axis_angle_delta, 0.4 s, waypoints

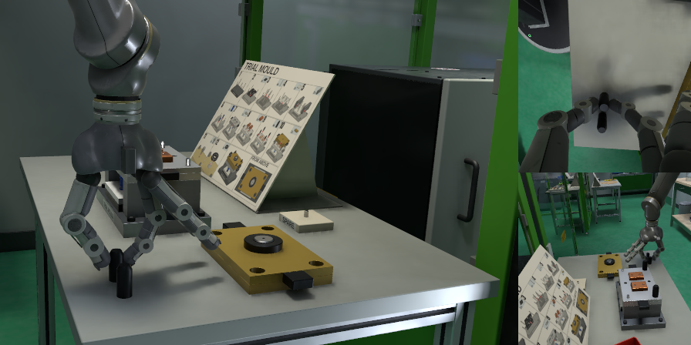R 333 -429 43, 0 0 -100, 99 -13 0, 15, tips 0 -21 175, 30 123 158, 0 17 178, -30 123 158. Camera 41 -1190 340, 55 81 -22, 83 -55 5

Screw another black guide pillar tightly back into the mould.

position: 0.6 0.6 5.9; rotation: -0.03 -0.02 1.00 4.3; gripper: 0.0; thumb: 0.0 1.8 -0.8; index: 0.0 -1.4 1.0; middle: 0.0 -2.7 -1.3; ring: 0.0 -1.3 1.1
